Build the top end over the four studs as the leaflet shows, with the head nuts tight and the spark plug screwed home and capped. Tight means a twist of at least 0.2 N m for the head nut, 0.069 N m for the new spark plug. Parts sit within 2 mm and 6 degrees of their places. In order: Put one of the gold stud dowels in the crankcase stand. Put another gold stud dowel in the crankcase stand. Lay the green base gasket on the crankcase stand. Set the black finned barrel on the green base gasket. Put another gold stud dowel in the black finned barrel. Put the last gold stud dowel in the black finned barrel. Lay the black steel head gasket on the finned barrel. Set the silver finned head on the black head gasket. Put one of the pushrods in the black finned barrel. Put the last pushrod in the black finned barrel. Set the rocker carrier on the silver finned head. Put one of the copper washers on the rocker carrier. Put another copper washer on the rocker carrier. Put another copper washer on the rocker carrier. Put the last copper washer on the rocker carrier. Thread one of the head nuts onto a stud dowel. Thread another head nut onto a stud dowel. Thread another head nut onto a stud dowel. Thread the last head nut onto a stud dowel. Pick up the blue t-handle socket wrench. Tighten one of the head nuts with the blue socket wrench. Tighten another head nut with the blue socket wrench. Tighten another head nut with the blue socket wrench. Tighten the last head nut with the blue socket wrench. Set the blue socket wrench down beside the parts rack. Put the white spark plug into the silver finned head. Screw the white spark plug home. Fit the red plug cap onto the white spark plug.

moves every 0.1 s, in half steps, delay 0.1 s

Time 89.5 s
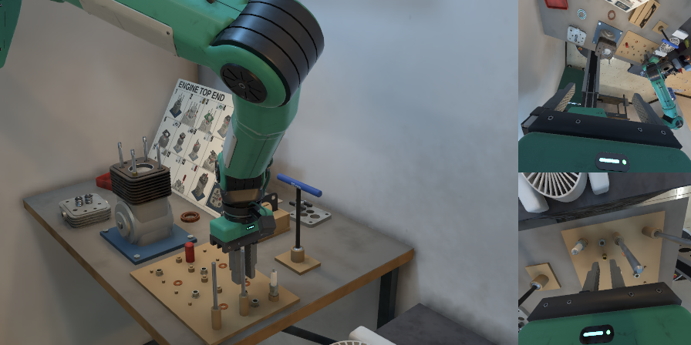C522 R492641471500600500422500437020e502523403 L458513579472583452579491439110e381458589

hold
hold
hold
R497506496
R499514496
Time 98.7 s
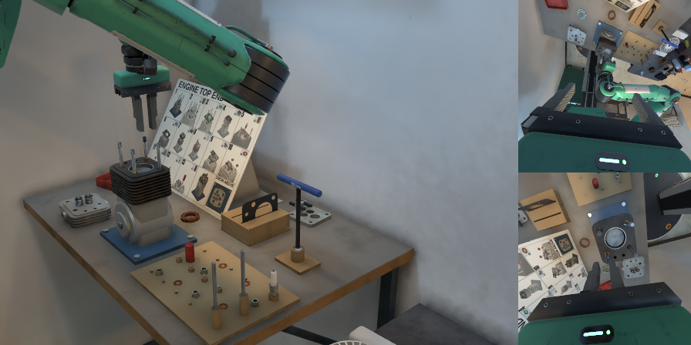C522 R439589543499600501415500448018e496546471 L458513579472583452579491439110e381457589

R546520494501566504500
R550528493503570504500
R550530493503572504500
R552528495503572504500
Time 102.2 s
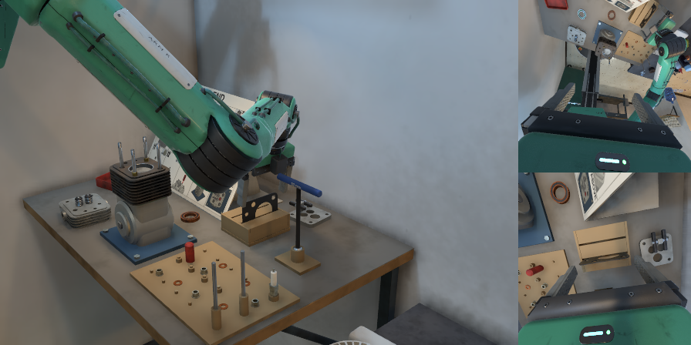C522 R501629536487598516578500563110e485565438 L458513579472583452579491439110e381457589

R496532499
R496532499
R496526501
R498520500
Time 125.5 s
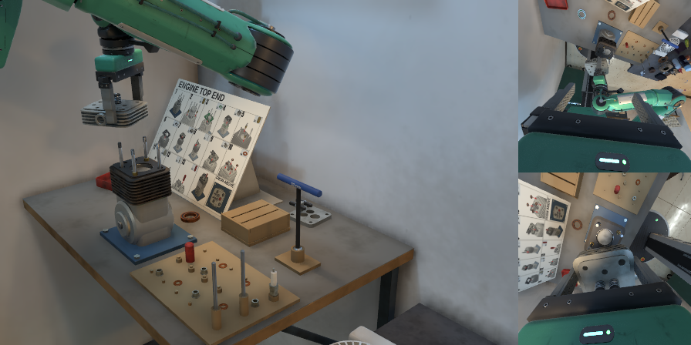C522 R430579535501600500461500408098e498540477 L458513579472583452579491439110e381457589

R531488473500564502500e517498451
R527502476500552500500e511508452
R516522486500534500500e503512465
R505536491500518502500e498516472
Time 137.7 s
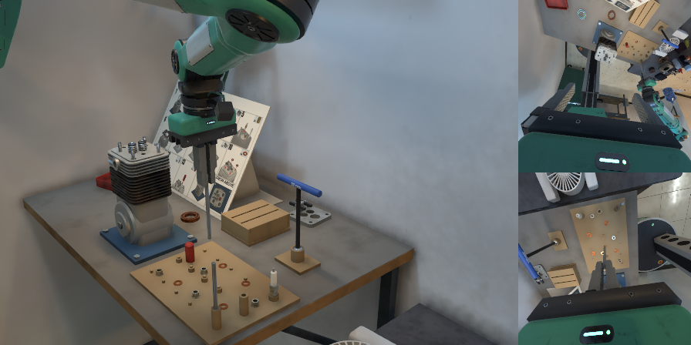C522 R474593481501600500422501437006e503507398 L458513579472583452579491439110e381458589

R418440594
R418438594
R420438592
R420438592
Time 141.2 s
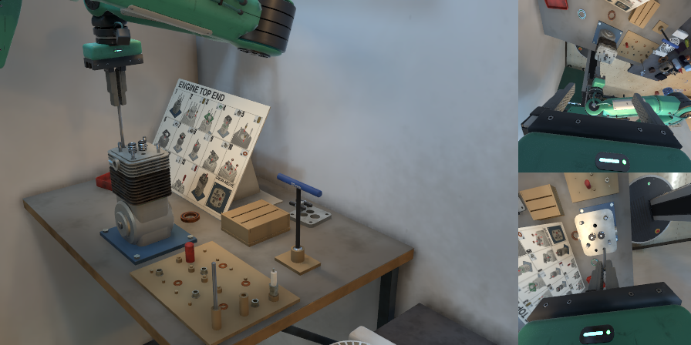C522 R425576540500600500422500437006e500526487 L458513579472583452579491439110e381457589

R497548496
R498554498
R498558498
R497558496
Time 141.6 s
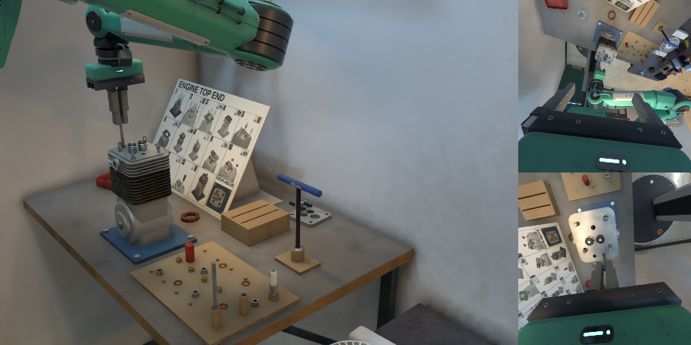C522 R425587540500600500422500437006e499531485 L458513579472583452579491439110e381457589

R497548496
R497534496
R498522498
R498514498
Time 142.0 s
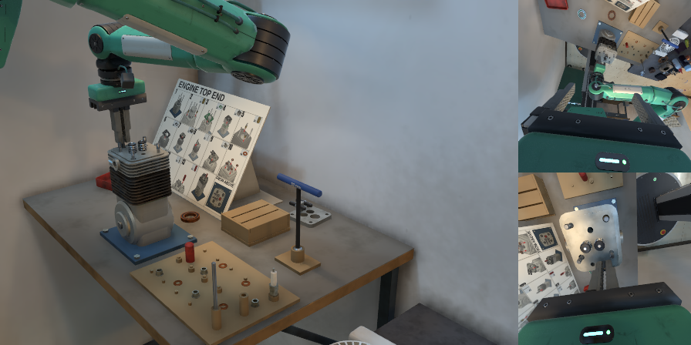C522 R425596540500600500422500437006e498536483 L458513579472583452579491439110e381457589

hold
hold
hold
R498498498500500500510
hold
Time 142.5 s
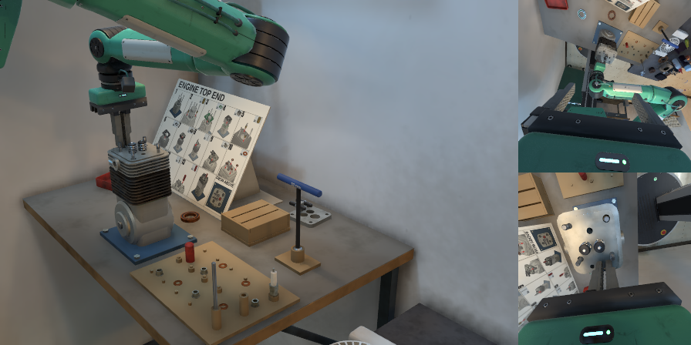C522 R425598540500600500422500437006e498537482 L458513579472583452579491439110e381457589

hold
R498498498
hold
hold
R498486500
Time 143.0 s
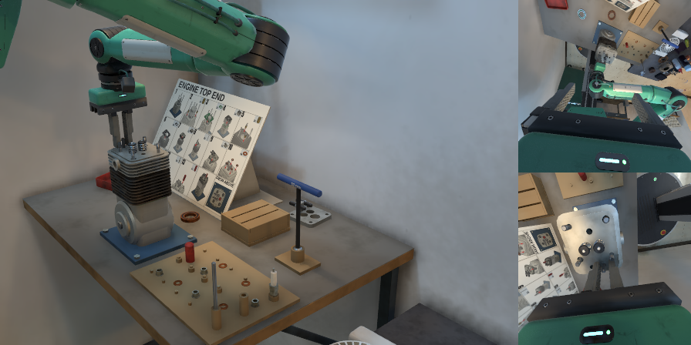C522 R425598539500600500422500437016e498537482 L458513579472583452579491439110e381457589

R500470498
R503454492e512472502
R509450479498496500505
R524468456498492500500
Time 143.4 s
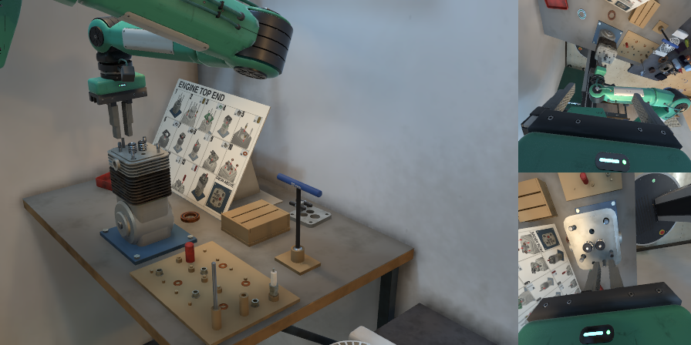C522 R426591538500600500423500437016e499534482 L458513579472583452579491439110e381457589

R541494434500490500500
R554510412500486500500
R562518394500482498500
R563522386500482498500
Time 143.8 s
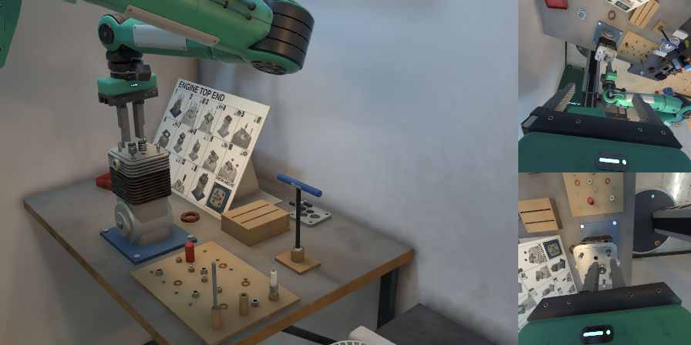C522 R436590523500600500429500430021e506529468 L458513579472583452579491439110e381457589

R564522384500482500500
R565520388498482500500
R563520390498482500500e502442354
R563520390500482500500e488434356
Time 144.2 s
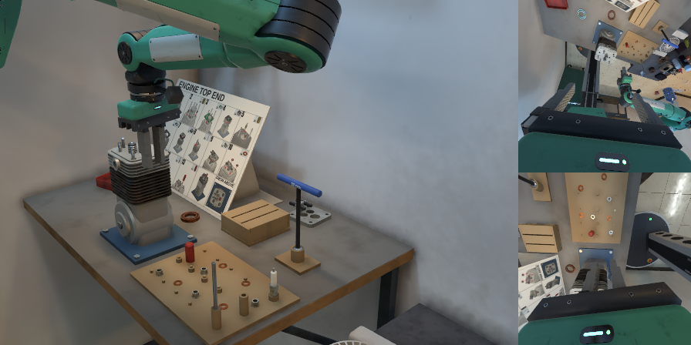C522 R451595498500600500439500421021e511521435 L458513578472583452579491439110e381457589

R563522388500482498500
R563522388500482498500
R563518390500482500500
R565518388500482500500
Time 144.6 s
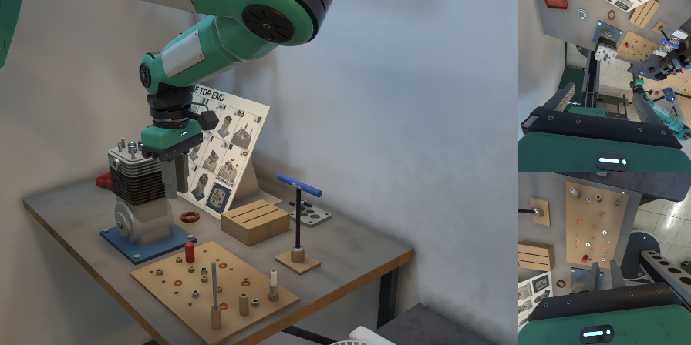C522 R465600474500600500451500413021e506507404 L458513578472583452579491439110e381457589

R566520392500482500500
R556524407500484498500
R541528430500488498500
R524534458
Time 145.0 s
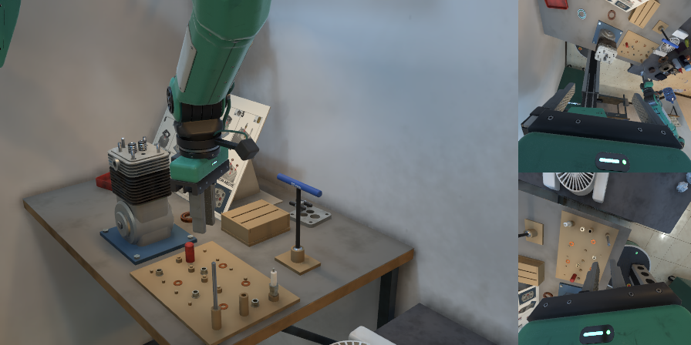C522 R478605452500600500462500408021e495492383 L458513578472583452579491439110e381458589

R513540478498496500500
R503538492
R497530496
R496514501
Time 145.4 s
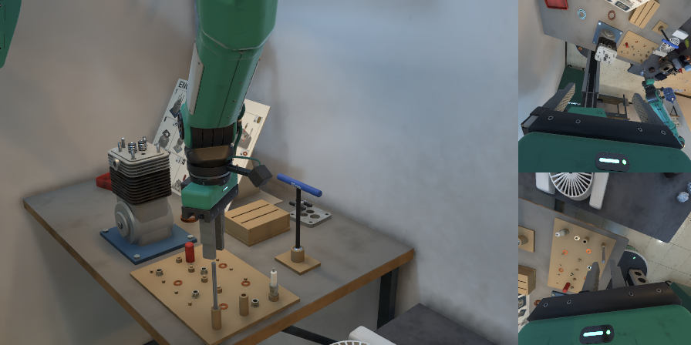C522 R481614448500600500465499406021e495492383 L458513579472583452579491439110e381458589

hold
hold
hold
hold
R496506503
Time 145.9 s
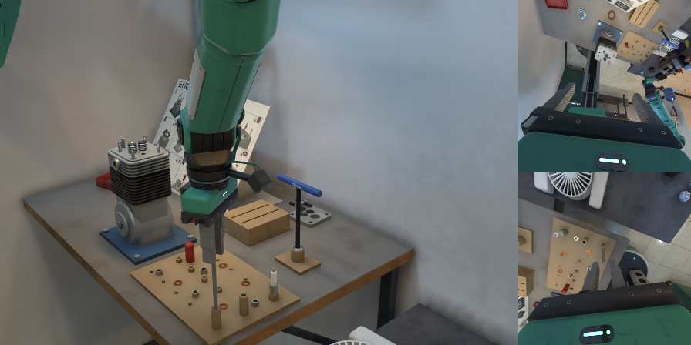C522 R481615448500600500464500407021e496493385 L458513579472583452579491439110e381457589

R495514507
R495520507
R496524503
R498522500
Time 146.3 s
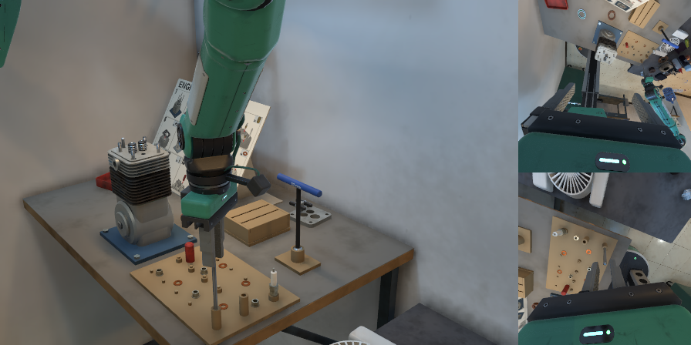C522 R481618449500600500464500407021e498496387 L458513579472583452579491439110e381458589

R498516498
R498508498
R496502501
hold
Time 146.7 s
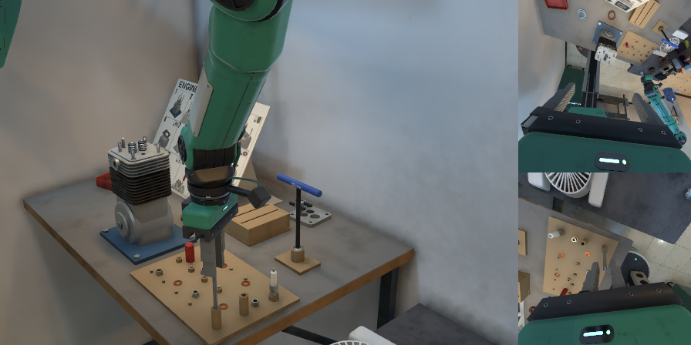C522 R481622449500600499464500407021e499498389 L458513579472583452579491439110e381457589

hold
R498498500500500500486
hold
hold
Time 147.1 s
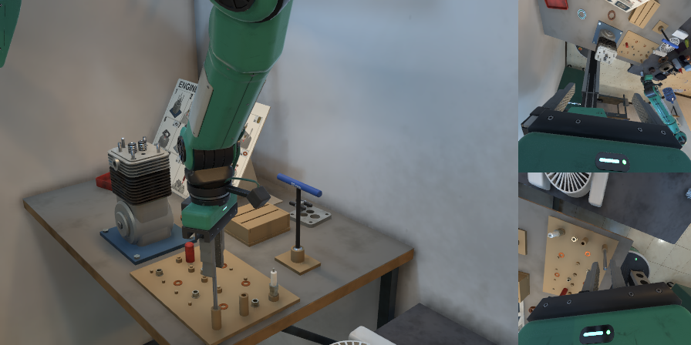C522 R481622449500600499464499407013e499498389 L458513579472583452579491439110e381457589

hold
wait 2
R498484498
R498468498
R496446499
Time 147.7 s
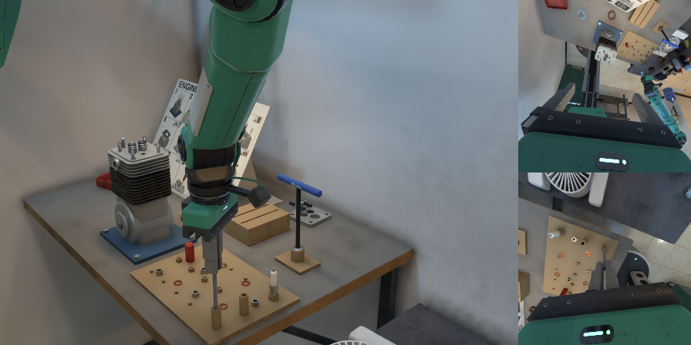C522 R481621449500600499464499407006e499498388 L458513579472583452579491439110e381458589

R492428503
R485430522
R474440544500498500500
R462446572500494500500
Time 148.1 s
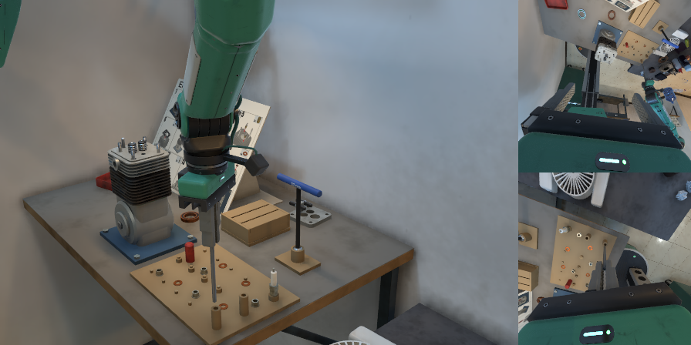C522 R479608451500600500464500407006e495491383 L458513578472583452579491439110e381457589

R448444592500492500500
R440442603500492500500
R438440606500492500500e552554596
R438438606500492500500e555546615
